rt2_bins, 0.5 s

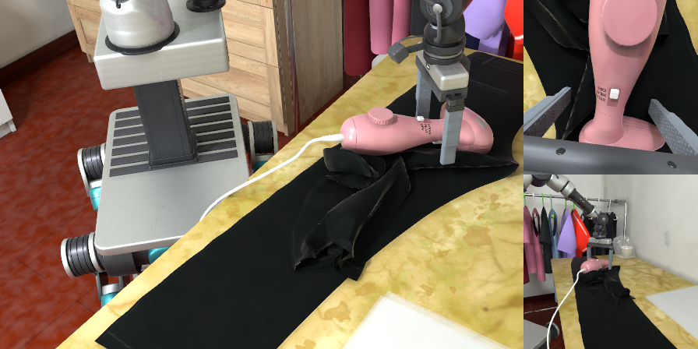R 335 527 48, -1 0 -100, -100 -1 1, 127. Camera 1242 161 762, -77 3 -63, 12 99 -10

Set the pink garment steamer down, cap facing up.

0 128 128 191 128 128 128 0
